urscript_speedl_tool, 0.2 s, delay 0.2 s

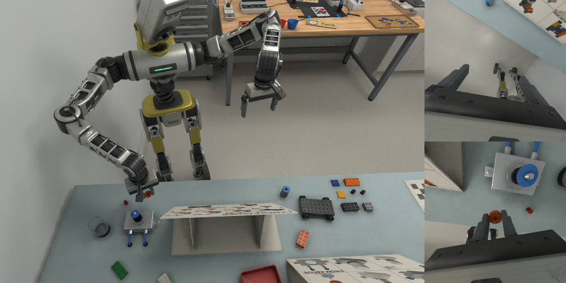R -269 861 435, -1 100 1, -91 0 -41, 27. L 168 614 652, 0 100 0, -95 0 -30, 110. Base. Camera 958, -1 77 63, 100 1 0

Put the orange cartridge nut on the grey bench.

speedl(in_tool([-0.025, -0.017, 0.153, 0.00, 0.00, 0.00]), a=5) # right
rq_move(224) # right
speedl(in_tool([0.000, 0.000, 0.000, 0.00, 0.00, 0.00]), a=5) # left
rq_move(0) # left
set_base([0.000, 0.000, 0.00])
